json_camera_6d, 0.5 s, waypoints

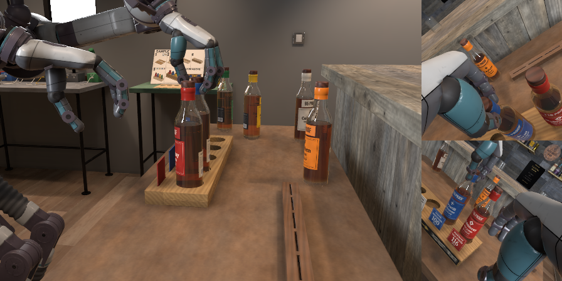R -218 -49 740, 33 89 31, 91 -39 14, 60, tips 21 18 153, 30 98 155, 6 98 155. L -34 -126 894, 2 96 27, -99 -2 14, 17, tips 21 -40 153, 30 -77 154, 6 -78 154. Camera 335, 0 -97 -25
{"right": {"position": [-0.218, -0.049, 0.740], "rotation": [-0.246, -0.240, 0.939, 0.911, -0.387, 0.140], "gripper": 0.060, "thumb": [0.021, 0.018, 0.153], "index": [0.030, 0.098, 0.155], "middle": [0.006, 0.098, 0.155]}, "left": {"position": [-0.034, -0.126, 0.894], "rotation": [-0.136, 0.268, -0.954, -0.991, -0.021, 0.135], "gripper": 0.017, "thumb": [0.021, -0.040, 0.153], "index": [0.030, -0.077, 0.154], "middle": [0.006, -0.078, 0.154]}}

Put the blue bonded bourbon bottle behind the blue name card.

{"right": {"position": [-0.219, -0.050, 0.740], "rotation": [-0.246, -0.240, 0.939, 0.911, -0.387, 0.140], "gripper": 0.060, "thumb": [0.021, 0.018, 0.153], "index": [0.030, 0.099, 0.155], "middle": [0.006, 0.098, 0.155]}, "left": {"position": [-0.034, -0.125, 0.894], "rotation": [-0.136, 0.269, -0.954, -0.991, -0.020, 0.135], "gripper": 0.002, "thumb": [0.023, -0.072, 0.140], "index": [0.029, -0.055, 0.146], "middle": [0.007, -0.066, 0.149]}}
